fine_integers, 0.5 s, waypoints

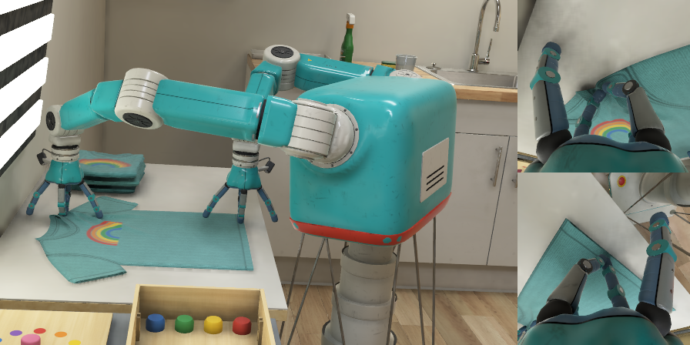R 295 80 762, 1 -1 -100, -54 84 -1, 0, tips 0 -3 124, 79 0 121, 0 3 127, -80 0 120. L 619 313 755, 0 1 -100, 55 -84 -1, 0, tips 0 7 120, 75 0 122, 0 -4 119, -78 0 121. Base. Camera -499 1511 1343, 45 -85 -28, -87 -49 8
29481,7951,76236,-8900,30069,-197,0,0,-297,12423,7879,0,12087,0,293,12663,-8005,0,11996,61871,31331,75497,-30010,-8933,-20,0,0,667,12035,7515,0,12213,0,-446,11902,-7803,0,12108,0,0,0

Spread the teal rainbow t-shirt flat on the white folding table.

29885,7862,77013,-8891,30070,-209,4680,0,-3223,12407,9417,0,11054,0,3229,12508,-9456,0,10993,61869,31269,76430,-30013,-8908,-34,0,0,-1460,10300,7543,0,12201,0,2550,9102,-7497,0,12228,-8,0,0
